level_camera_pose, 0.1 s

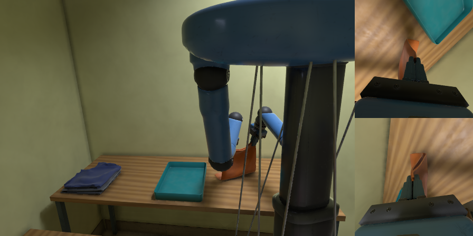R 430 526 1270, -16 93 34, 37 37 -85, 7. L 249 525 1189, -14 93 35, -38 -37 84, 5. Base. Camera 746, -2 25 97, 100 7 0
R607631568484593534537537415007 L562631547486593535462463584005 B500500500

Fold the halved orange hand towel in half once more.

R609635564485594531538534414001 L564635544487594531461466586000
